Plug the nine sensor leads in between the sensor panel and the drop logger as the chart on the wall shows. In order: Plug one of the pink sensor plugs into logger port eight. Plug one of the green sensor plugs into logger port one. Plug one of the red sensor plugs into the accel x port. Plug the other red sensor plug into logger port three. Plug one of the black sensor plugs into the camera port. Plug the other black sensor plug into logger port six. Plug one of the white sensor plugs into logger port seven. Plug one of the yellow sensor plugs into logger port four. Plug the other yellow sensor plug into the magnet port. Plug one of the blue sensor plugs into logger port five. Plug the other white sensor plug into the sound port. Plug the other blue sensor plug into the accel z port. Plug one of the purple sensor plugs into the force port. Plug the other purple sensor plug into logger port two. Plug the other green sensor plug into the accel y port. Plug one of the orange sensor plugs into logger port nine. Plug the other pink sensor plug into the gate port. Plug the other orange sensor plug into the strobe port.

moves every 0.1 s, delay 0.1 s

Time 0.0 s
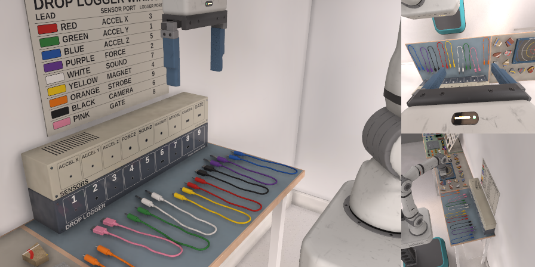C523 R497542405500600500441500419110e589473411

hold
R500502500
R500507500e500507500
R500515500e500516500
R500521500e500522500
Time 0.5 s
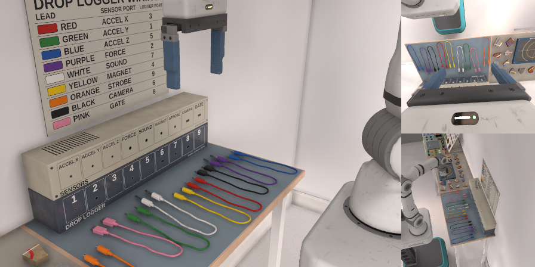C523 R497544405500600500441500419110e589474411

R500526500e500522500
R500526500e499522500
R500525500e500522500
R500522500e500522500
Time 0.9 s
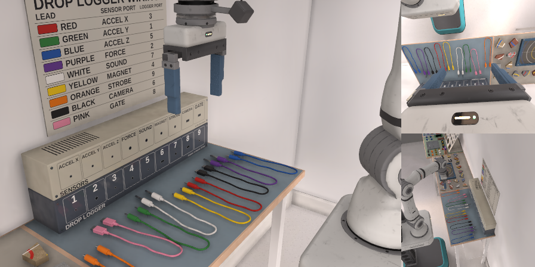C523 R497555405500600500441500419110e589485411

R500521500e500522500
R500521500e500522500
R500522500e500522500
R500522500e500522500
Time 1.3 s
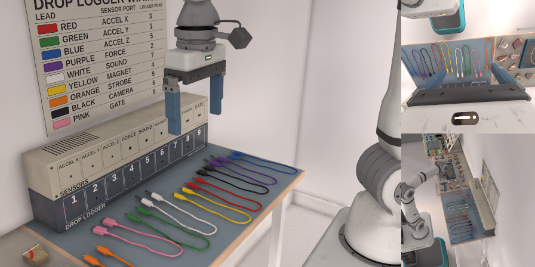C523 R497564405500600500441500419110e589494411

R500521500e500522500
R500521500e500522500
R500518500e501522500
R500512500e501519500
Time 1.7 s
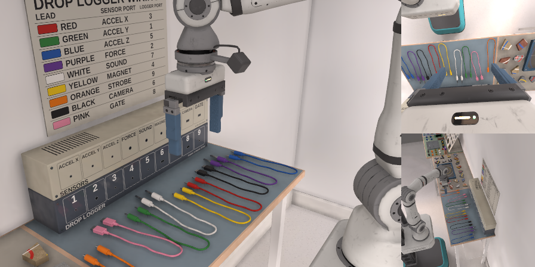C523 R497573405500600500441500419110e589503411

hold
hold
hold
hold
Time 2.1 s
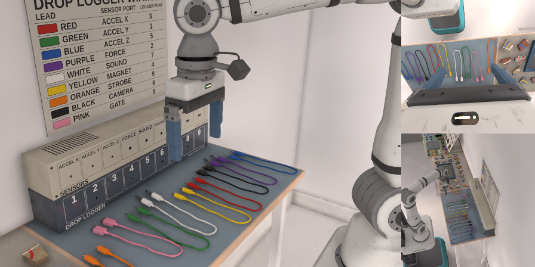C523 R497574405500600500441500419110e589506411

hold
R491508504501499502460
R480518509503498505460
R466531516506497508460
R456539520507495510460
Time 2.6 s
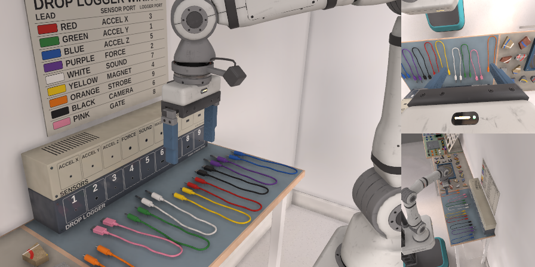C523 R493577407497600502442500419098e587506411

R449544523508494512460
R446546524508495513460
R446546523508495514460
R447546523507494514464
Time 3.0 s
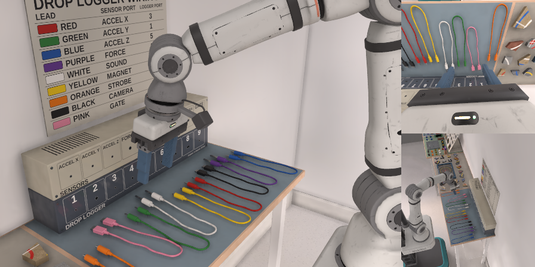C523 R474594416482598512448501415062e573508411

R449545523506494512500
R454542522505496510500
R463534516504497507500
R475524511
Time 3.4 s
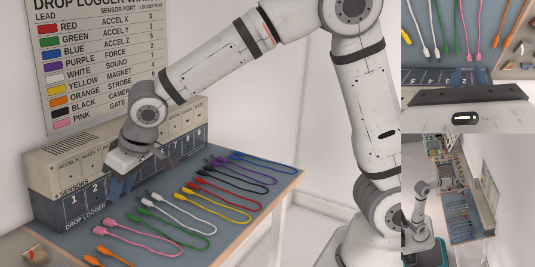C523 R454613425466592518454500411027e555513412

R487512505
R496504502500500501500
hold
R500499500500500501500
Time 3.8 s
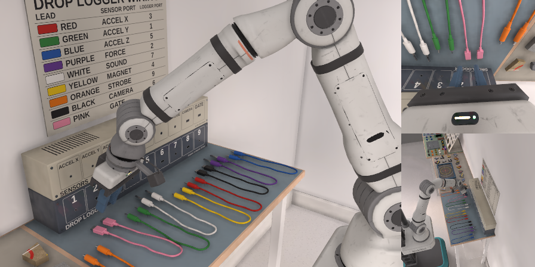C523 R447620428463591519455500411026e548517413

hold
R500500500
R501501500
R502508498
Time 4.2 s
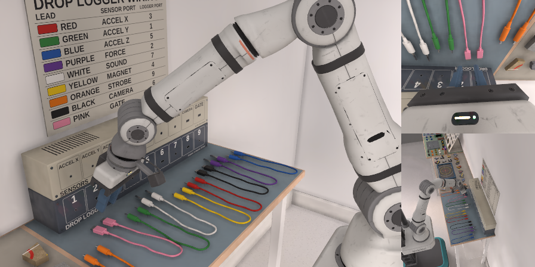C523 R447620428462590519455500411026e548517413

R504515497
R504519497
R503519498
R502518498
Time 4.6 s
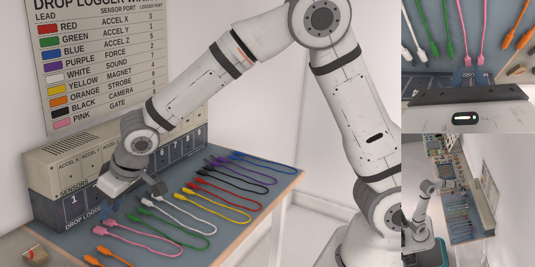C523 R448627427462590519455500411026e545518413

R501514499
R500507500
hold
hold
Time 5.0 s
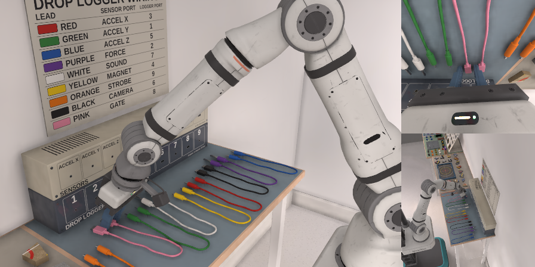C523 R449630427462590519455500411026e543519413

R500501500500500500474
hold
hold
hold
hold
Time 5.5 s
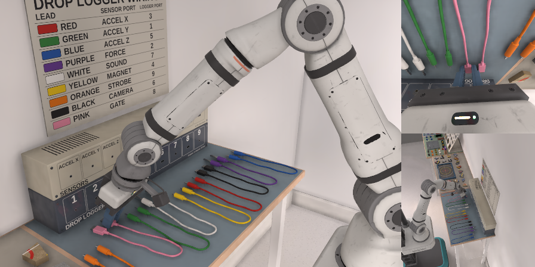C523 R449630427462590519455500411015e543519413

hold
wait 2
R503488499
R506473497
R507452496501502501500
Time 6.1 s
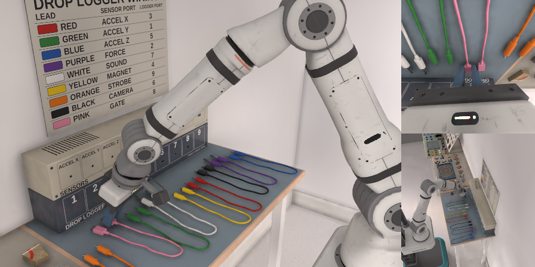C523 R450625427462590519455500411015e547517413

R505439497502505503500
R498432502504511507500
R490431507506517510500
R482431510509522512500
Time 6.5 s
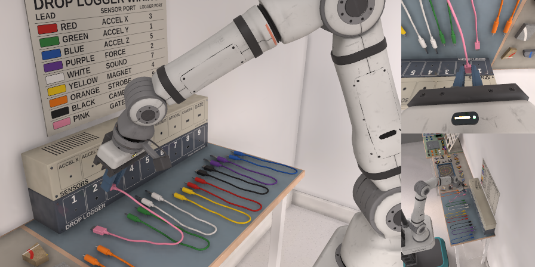C523 R449599427458586530443500418015e559512411

R479430512511524512500
R479429513512524512500
R480429513512523511500
R482431511512520509500
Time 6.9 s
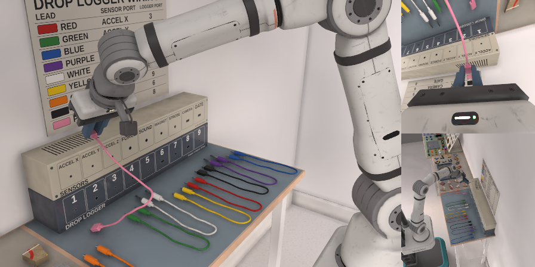C523 R441570432460572556419500441015e556513408

R484432509511517507500
R486433509509514505500
R487436508507511503500
R492442507506509502500
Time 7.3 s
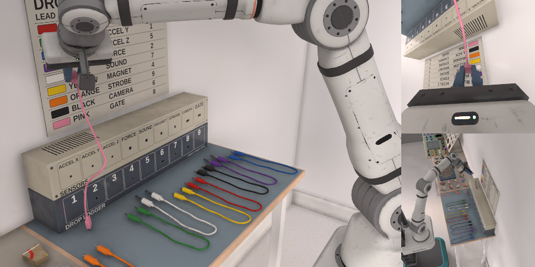C523 R435543436468562572409500459015e546518405

R499451506505508502500
R513465507504508501500
R528479509503508500500
R542491510502509500500
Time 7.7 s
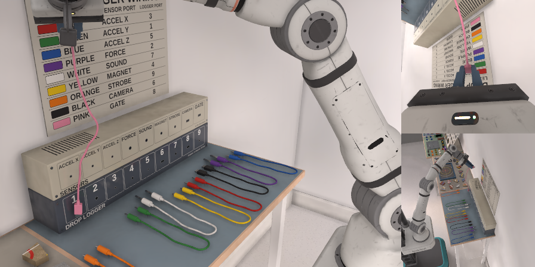C523 R440527438476557578405500470015e543519404

R551498511500509500500
R553501510500509500500
R554501511500509499500
R554501509499509499500
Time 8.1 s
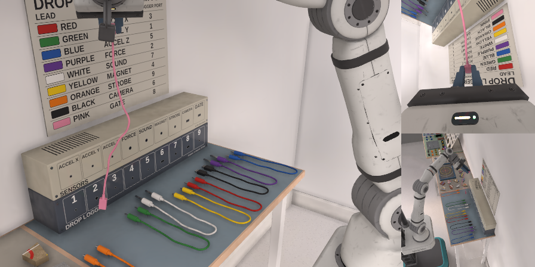C523 R458527442484556581402500481015e556513406

R555501509499510500500
R556501509499510500500
R555501510500510499500
R555501510500509499500
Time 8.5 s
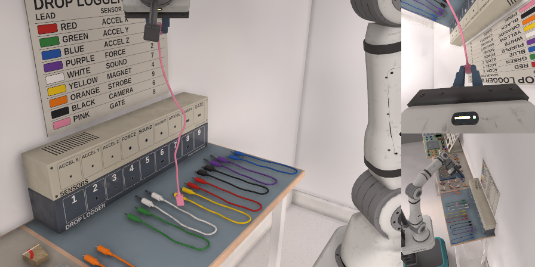C523 R484527446496557582400500495015e578507409

R554501510500509500500
R555501510499510500500
R554502510499510500500
R551506509500509499500
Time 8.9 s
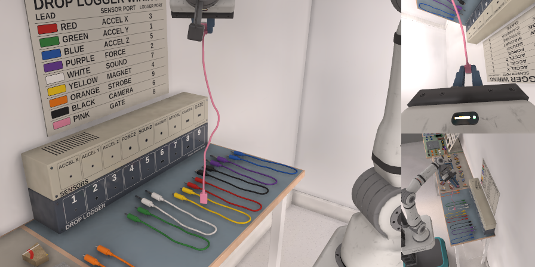C523 R504528450505557582400500507015e590506411

R546510509500508499500
R531516507
R517520505499503500500
R506523504499501500500
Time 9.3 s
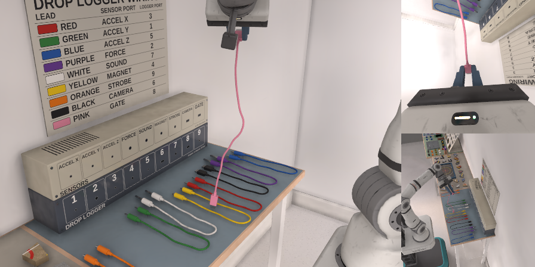C523 R520533453513557581401500515015e604506412

R502525507498498500500
R503532516495492500500
R505540527491485501500
R508546537487479500500
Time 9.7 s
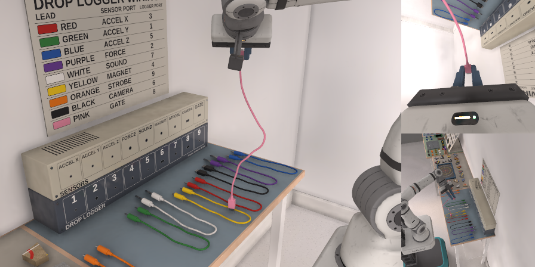C523 R521545457508561579400501509015e609507411

R509548542485475499500
R508549544484473498500
R505549543485473497500
R496551541487474497500
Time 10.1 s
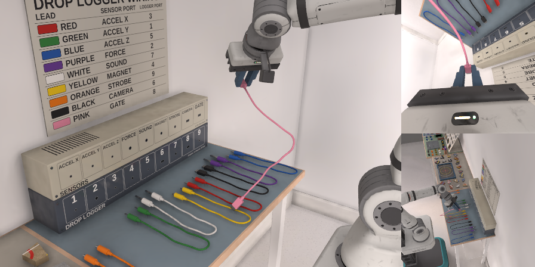C523 R525565474484576563403501475015e619509401

R486555538490475496500
R476558534492476496500
R468559529494477496500
R464558526495479496500
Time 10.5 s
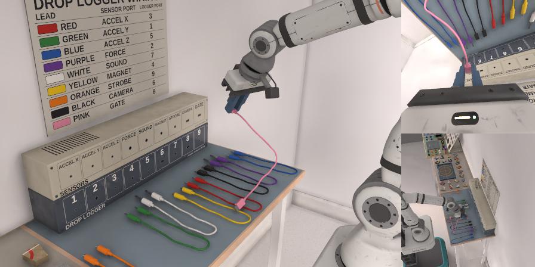C523 R517591490470586541420500440015e597506407

R463557524496479496500
R465555523496482496500
R468551522497485497500
R474541517499490498500
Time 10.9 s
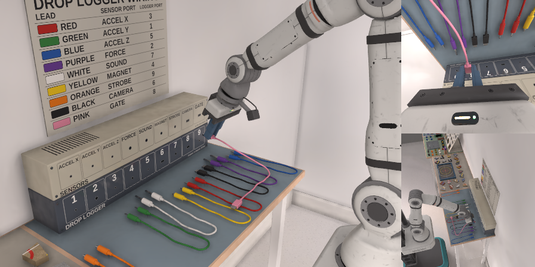C523 R503613500466590527437500422015e577509428

R481530513
R489516507500498500500
hold
hold
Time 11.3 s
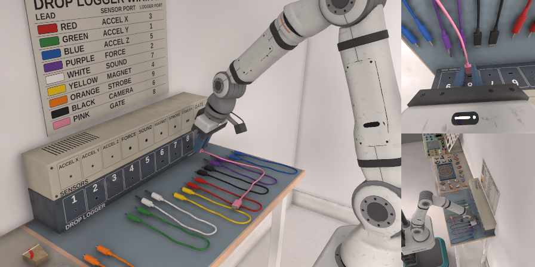C523 R498622504466590525441500419015e569512436

hold
hold
R496500502
R493499505
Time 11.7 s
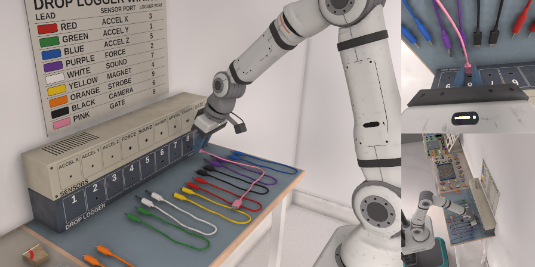C523 R498622504466590525441500419015e569512436

R492500505
R495500503
R497500502
R497499502
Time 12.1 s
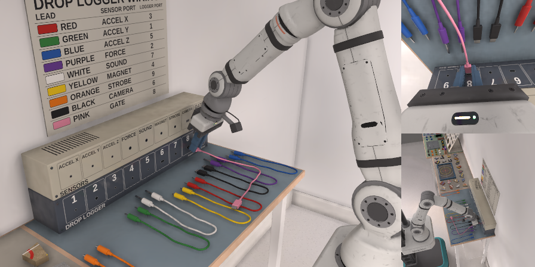C523 R496622505466590525441500419015e567513438

R497500502
R497500502
hold
hold
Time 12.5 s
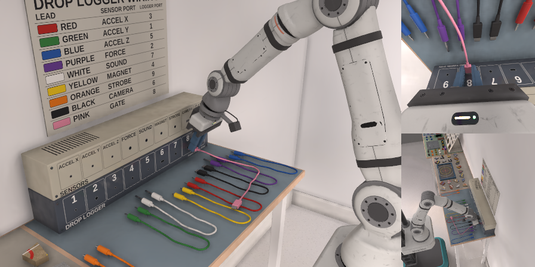C523 R495622506466591525441500419015e567513438

R496500503
R493500504
R492500506
R491500506
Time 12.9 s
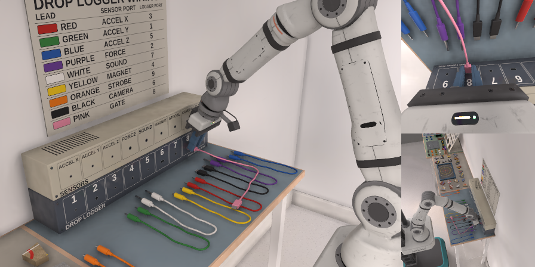C523 R494621507466591525441500419015e566514439

hold
hold
R498500502
R501500500
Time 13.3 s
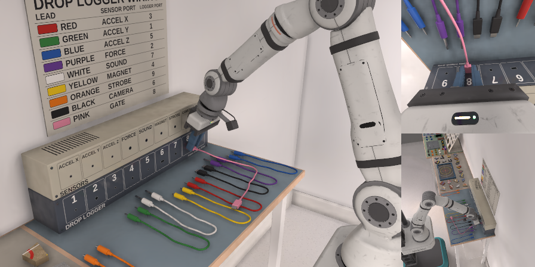C523 R494621507467591525441500419015e566514439

R501500499
hold
R501500499
R501500499500500500500
hold
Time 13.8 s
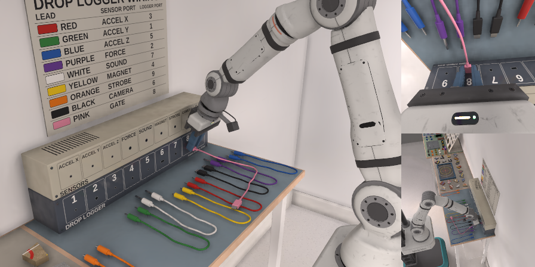C523 R494622507465590526441500419015e566513438

R501500499500500500515
R500500500500500500512
hold
hold
